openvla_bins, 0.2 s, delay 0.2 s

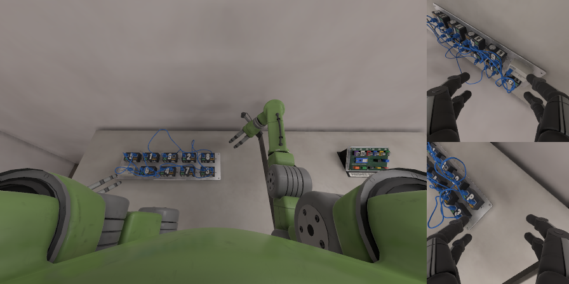R 142 -18 785, -44 45 78, 63 -47 62, 100, tips 19 -58 146, 18 58 147, -18 58 147, -18 -58 146. L -481 192 659, 37 -25 89, -81 38 44, 99, tips 18 58 147, 18 -57 147, -18 -58 147, -18 58 147. Base. Head 0 60. Camera 839, 0 -49 -87

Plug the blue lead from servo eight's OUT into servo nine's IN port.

129 131 126 99 134 151 204 128 128 128 128 128 128 128 128 128 128 128 128 127 129 128 129 128 128 201 128 128 128 128 128 128 128 128 128 128 128 128 128 128 128 128 128
